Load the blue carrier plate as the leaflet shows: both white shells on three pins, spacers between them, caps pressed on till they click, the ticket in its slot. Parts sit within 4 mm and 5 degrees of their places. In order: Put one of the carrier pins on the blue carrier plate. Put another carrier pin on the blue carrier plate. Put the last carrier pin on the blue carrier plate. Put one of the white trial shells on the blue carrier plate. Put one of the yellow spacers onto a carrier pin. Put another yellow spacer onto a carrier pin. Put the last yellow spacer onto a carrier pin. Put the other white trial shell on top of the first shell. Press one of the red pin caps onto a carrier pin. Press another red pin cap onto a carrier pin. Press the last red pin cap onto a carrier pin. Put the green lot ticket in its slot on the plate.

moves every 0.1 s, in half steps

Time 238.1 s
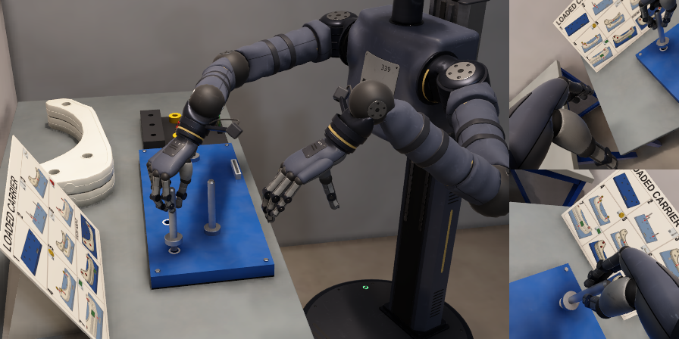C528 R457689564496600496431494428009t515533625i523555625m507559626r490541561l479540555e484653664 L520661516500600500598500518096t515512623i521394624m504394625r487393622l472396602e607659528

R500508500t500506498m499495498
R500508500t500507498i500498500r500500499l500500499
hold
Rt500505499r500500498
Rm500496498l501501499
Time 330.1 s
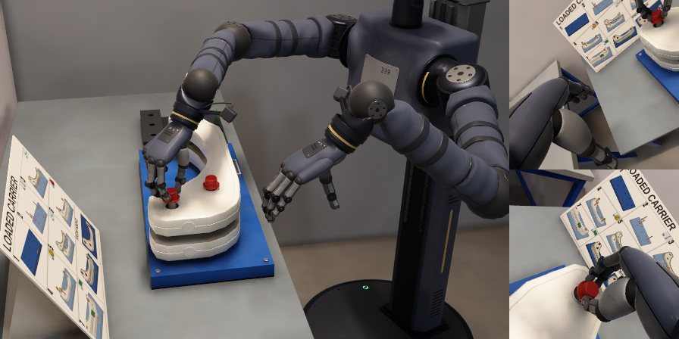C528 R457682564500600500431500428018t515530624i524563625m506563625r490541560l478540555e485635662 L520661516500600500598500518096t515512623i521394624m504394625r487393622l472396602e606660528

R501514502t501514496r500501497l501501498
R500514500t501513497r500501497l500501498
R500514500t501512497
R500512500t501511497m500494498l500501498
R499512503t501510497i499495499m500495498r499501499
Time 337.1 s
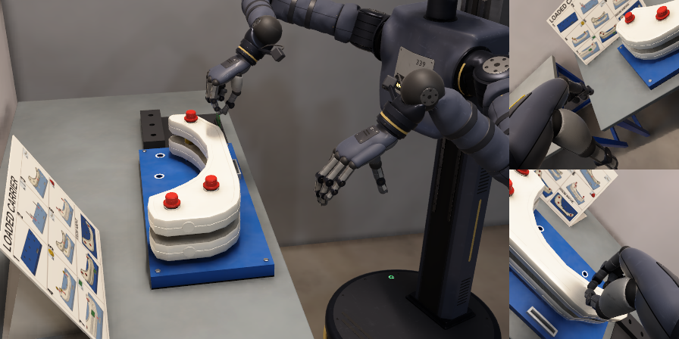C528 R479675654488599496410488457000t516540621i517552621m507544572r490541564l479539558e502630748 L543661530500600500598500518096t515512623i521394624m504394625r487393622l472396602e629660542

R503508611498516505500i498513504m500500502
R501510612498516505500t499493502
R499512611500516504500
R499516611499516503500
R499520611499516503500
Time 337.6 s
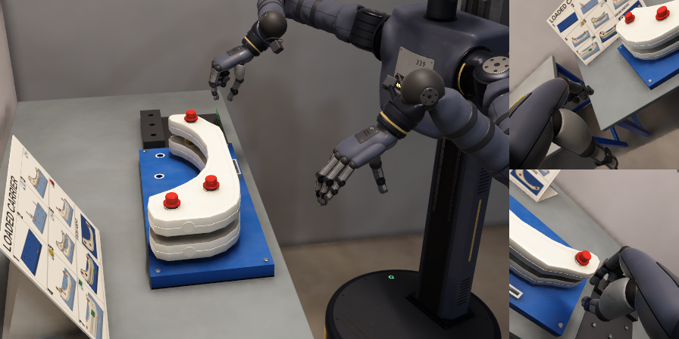C528 R479678684483598497406482472011t515529624i515565625m507544574r490540566l478539560e517638774 L543661530500600500598500518096t515512623i521394624m504394625r487393622l472396602e629660542

R493522610498516505500
R490528607498516505500
R491536606498516505500
R490540604500516504500e597536553
R487540599498516505500
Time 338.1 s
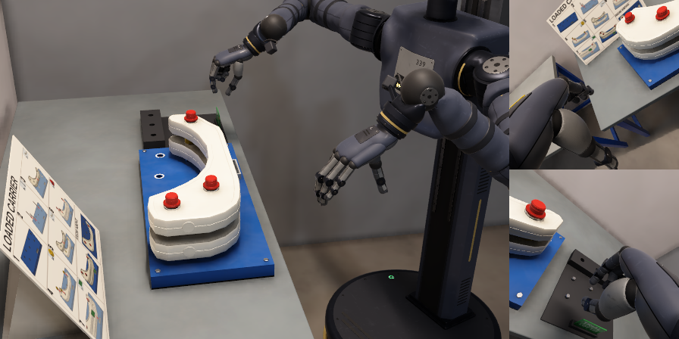C528 R476686714478597498403478486011t515529624i515565625m507544574r490540566l478539560e542648794 L543661530500600500598500518096t515512623i521394624m504394625r487393622l472396602e629660542

R484544590498514504500
R486554581498514504500
R489558561499512503500e544512512
R490558540
R493550520
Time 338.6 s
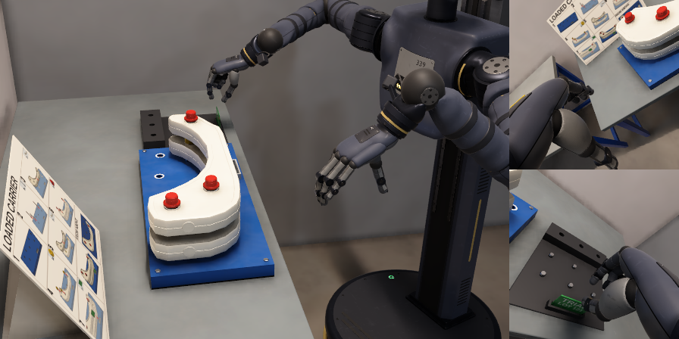C528 R472701733475597499403475497011t515529624i515565625m507544574r490540566l478539560e557652799 L543661530500600500598500518096t515512623i521394624m504394625r487393622l472396602e629661542

R498542508
R498526501
hold
hold
hold
hold
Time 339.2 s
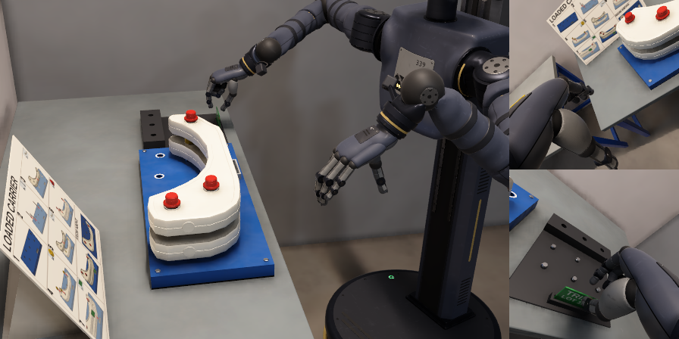C528 R472707734475597499403475497011t515529624i515565625m507544574r490540566l478539560e556651799 L543661530500600500598500518096t515512623i521394624m504394625r487393622l472396602e629661542

R502506499499504503500e495488498 Le505492502
R503514498499506503500
R503522498
R502526499
R499520498
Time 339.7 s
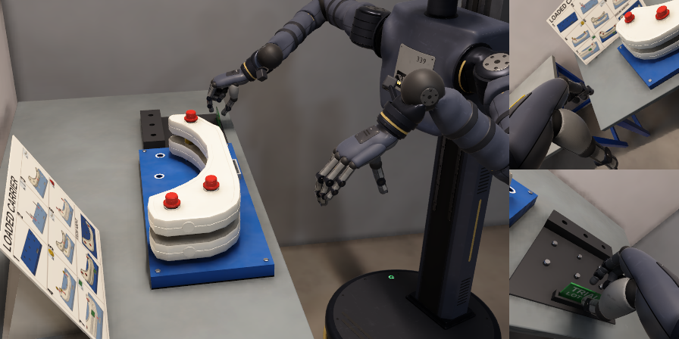C528 R472711734474596500404474500011t515529624i515565625m507544574r490540566l478539560e554650798 L543661530500600500598500518096t515512623i521394624m504394625r487393622l472396602e630660542

R500516500
R500510500
hold
hold
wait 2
Rt500505500i500497500
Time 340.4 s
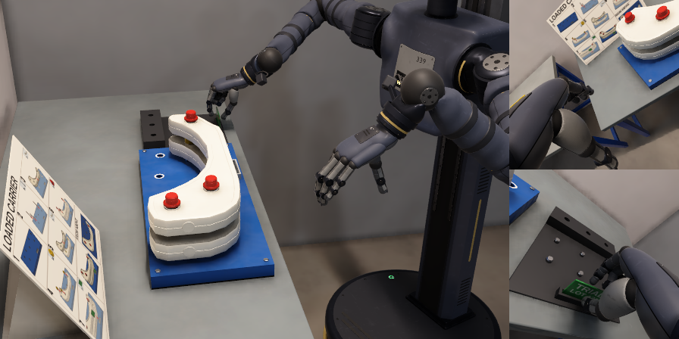C528 R472713733474596500404474500011t515529624i515565625m507544574r490540566l478539560e553649798 L543661530500600500598500518096t515512623i521394624m504394625r487393622l472396602e630660542

R502502499500502500500t500506500i500496500
Rt500506500i500496500
Rt500505500i500496500
R500500500t500505500i500496500
Rt500505500i500496500
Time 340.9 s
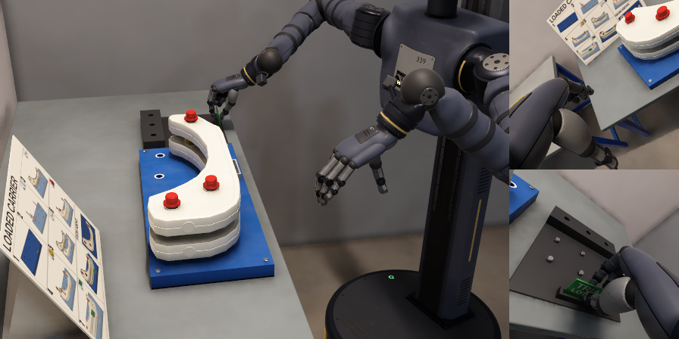C528 R472713733474596500404474501000t515537625i516559625m507544574r490540566l478539560e552649798 L543661530500600500598500518096t515512623i521394624m504394625r487393622l472396602e630660542

Rt500505500i500495500
R500498500t500505500i500495500
R500490500t500501500i501495500
R501478502t501508497i501493498
R503466501t503524490i504479490m500500498r500500498l501501498
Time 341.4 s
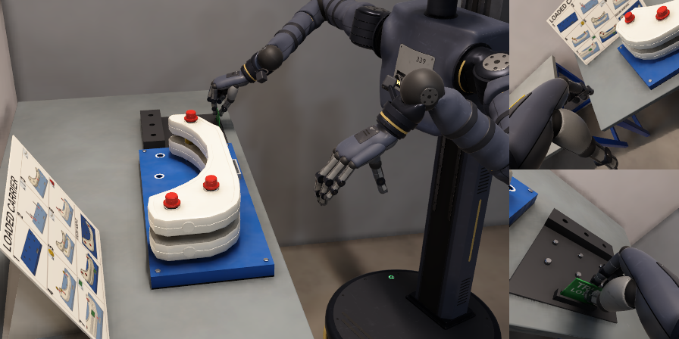C528 R472710733474596500404474501000t515540625i516553626m507544574r490540566l478539560e553649798 L543661530500600500598500518096t515512623i521394624m504394625r487393622l472396602e630660542

R502456499t505537480i507467480m500500497r500500497
R500444496502500499500t506540476i508464476m500500497l501500497e508506502
R499438487i508464476m500500497r500500497l500500497
R504448454504502500500m500500497r500500497
R508466417505502502500m500500497l500500498
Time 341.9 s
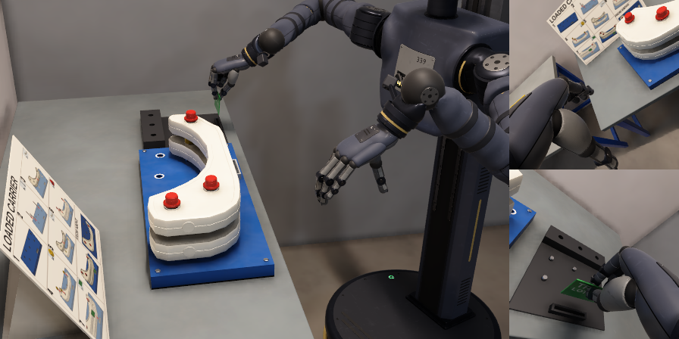C528 R473696727474596502403474501000t514543624i517553625m507544569r490540561l479539555e551649797 L543660530500600500598500518096t515512623i521394624m504394625r487393622l472396602e630660542

R511482397m500500497r500500497l501501498
R514494395504502500500
R520502397504502500500t508538477m500500497r500501497l500501498
R523504399504502500500
R528504399m500500497r500501498l500500498e395474392
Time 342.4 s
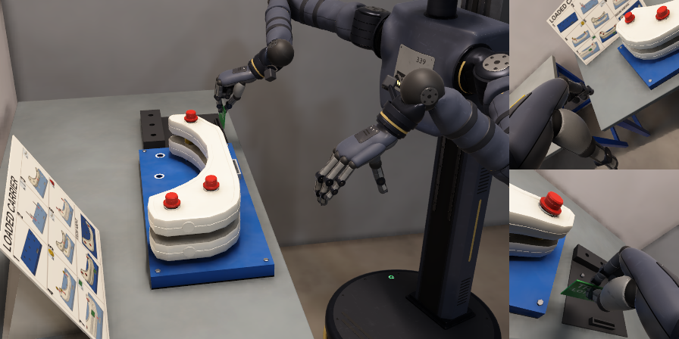C528 R479695699473596506404473501000t514543624i517553625m507544565r490541558l479541553e520642778 L543661530500600500598500518096t515512623i521394624m504394625r487393622l472396602e630660542

R529502396503500501500e404474380
R530500398505500502500
R530502403m500501499r500501499l500501499
R528502408503502501500
R523502415504502500500e463472378
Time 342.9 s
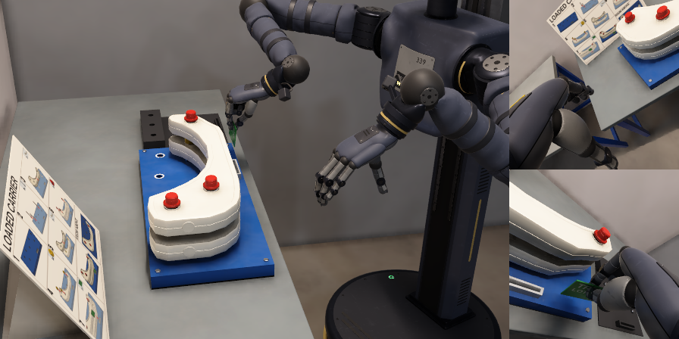C528 R487696673473596510404472502000t514543624i517552625m507545563r490542556l478541551e500638745 L543661530500600500598500518096t515512623i521394624m504394625r487393622l472396602e630660542

R517500424e479452390
R511498430503500501500e490460405
R506500434e496466412
R501502442e502474423
R499508454502500499500
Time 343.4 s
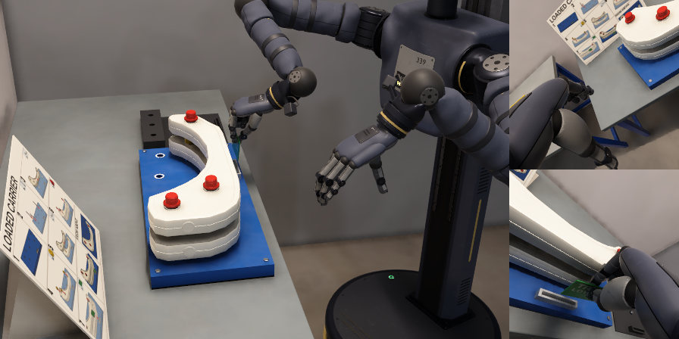C528 R489696655472595512404472501000t514543624i517552625m507545563r490542556l478541551e497628719 L543661530500600500598500518096t515512623i521394624m504394625r487393622l472396602e630660542

R499514470
R498518485500500500500t509538477r499501500
R500516496
R503510501
R501504502
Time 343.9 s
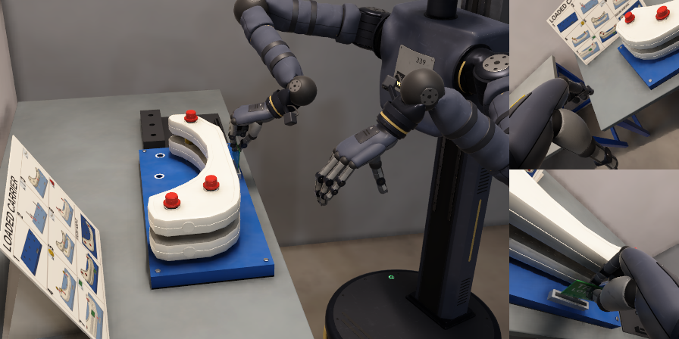C528 R489700652473595513404472501000t514543624i517552625m507545563r490543556l478541551e497630713 L543661530500600500598500518096t515512623i521394624m504394625r487393622l472396602e630660542

hold
R500500500
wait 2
R500502500498504501500
R502504499498506501500t510538477
R502504499498506501500
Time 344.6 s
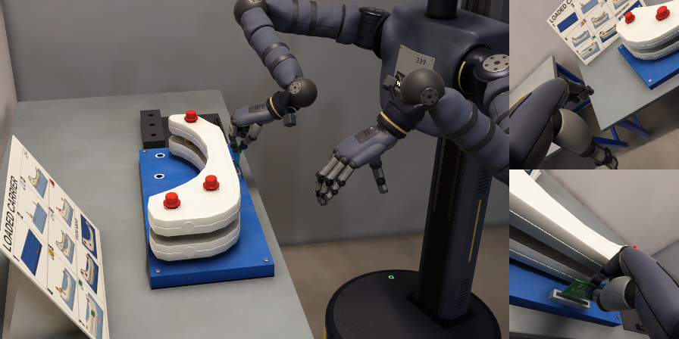C528 R489701652472595513404472504000t514543624i517552625m507545563r490543556l478541551e497630713 L543661530500600500598500518096t515512623i521394624m504394625r487393622l472396602e630660542

R502504499496506500500
R502508499
R502510499
R501508497
R500504496497500499500
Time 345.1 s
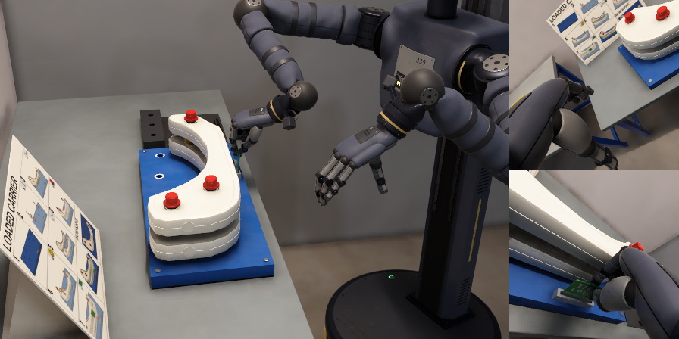C528 R489703651473596511404472507000t514543624i517552625m507545563r490543556l478541551e497632711 L543661530500600500598500518096t515512623i521394624m504394625r487393622l472396602e630660542

R501504497493500499500
R500506504490502499500
R499506507489500497500
R498504505492500498500
hold
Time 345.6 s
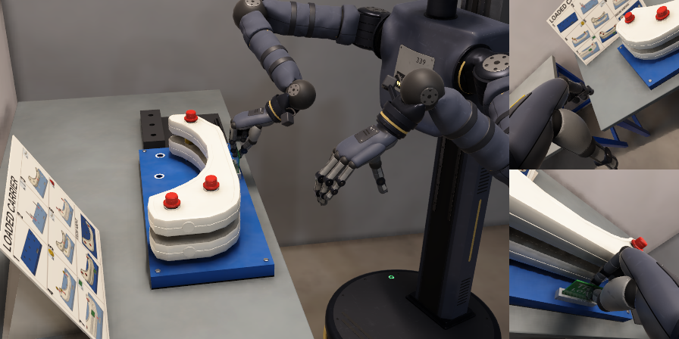C528 R489704652474597504404474510000t514543624i517552625m507545563r490543556l478541551e496633715 L543661530500600500598500518096t515512623i521394624m504394625r487393622l472396602e630660542

hold
hold
hold
R498504501497500499500
R497508502495500498500t511538477
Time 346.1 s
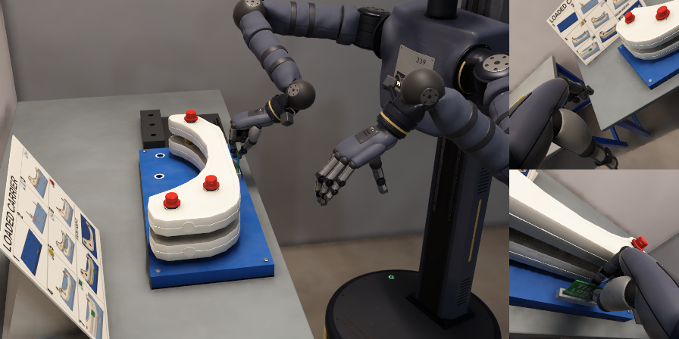C528 R489705652475597503404474510000t514543624i517552625m507545563r490543556l478541551e496634716 L543661530500600500598500518096t515512623i521394624m504394625r487393622l472396602e630660542

R498510504
R499510503497500499500
R498510501
R497510499
hold
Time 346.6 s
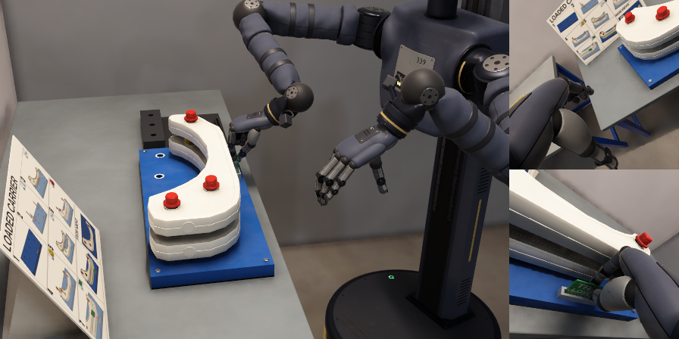C528 R488707652475597501404475510000t514543624i517553625m507545563r490543556l478541551e496635717 L543661530500600500598500518096t515512623i521394624m504394625r487393622l472396602e630660542

hold
hold
R500502500t509530485i506471484
Rt503511496i502489496
R500500500t500499500i500501500
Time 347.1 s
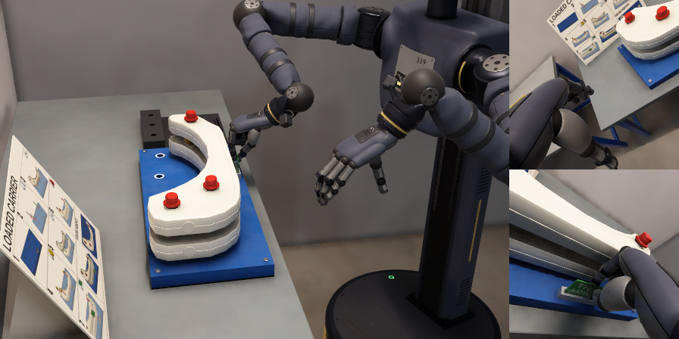C528 R488707652475597501404475510000t514543624i517554626m507545563r490543556l478541551e496635717 L543661530500600500598500518096t515512623i521394624m504394625r487393622l472396602e630660542

R500498500t500498500i500502500
R500490500t500497500i499503500
R503480501t500496499i499503499
R505468502t501492500i499506500m500499505r500499502l500500503
R510458501t501494500i499504500m500499504r500498506l500499503
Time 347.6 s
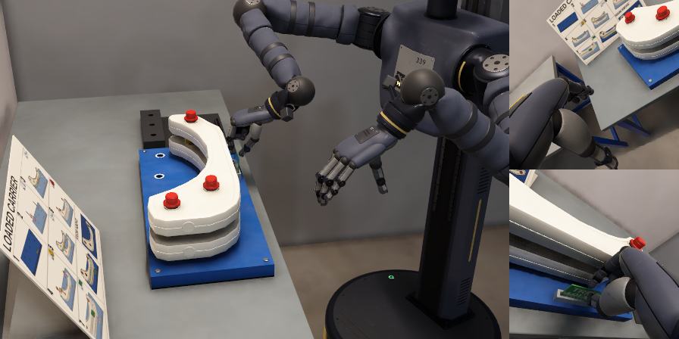C528 R489702652475597501404475510001t514535624i516559625m507544565r490542557l478541552e496633718 L543661530500600500598500518096t515512623i521394624m504394625r487393622l472396602e630660542

R515444503t501496501m500499507r500499504l501498506
R522434506m500500504l500499503e510450506
R524432505m499501504r500500502e514436501
R524438505m500500502l500500502e518434499
R518452504m500500502r500500502e516448500
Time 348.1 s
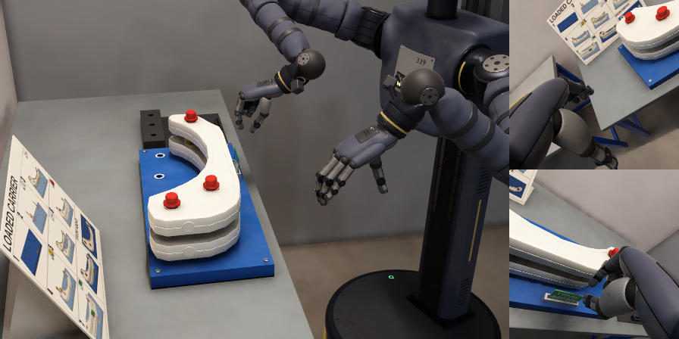C528 R495685653475597501404475510004t515533625i515560625m506544571r490541562l478540557e499619719 L543661530500600500598500518096t515512623i521394624m504394625r487393622l472396602e630660542

R510470501m500500502r500500502e512464500
R504486500m500500502r500500502l501500502e506482499
Rr500500502e502494499
Rm500500501
Rr500499501l500499501
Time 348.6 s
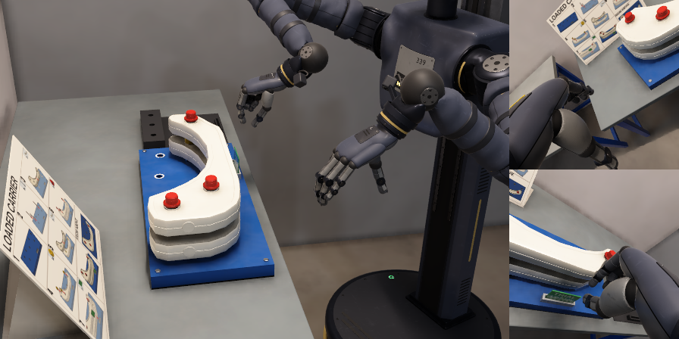C528 R496682653475597501404475510004t515533625i515560625m507544574r490541565l479540559e501614719 L543661530500600500598500518096t515512623i521394624m504394625r487393622l472396602e630660542

hold
Rr500499501
hold
hold
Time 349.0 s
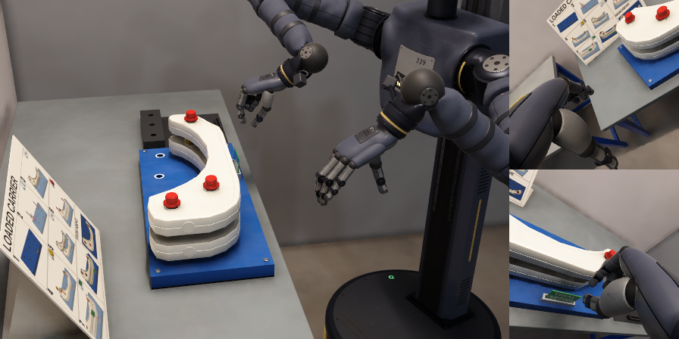C528 R496682653475597501404475510004t515533625i515560625m507544574r490540566l479539560e501614719 L543661530500600500598500518096t515512623i521394624m504394625r487393622l472396602e630660542

hold
hold
hold
hold
hold
hold
R500500500
done
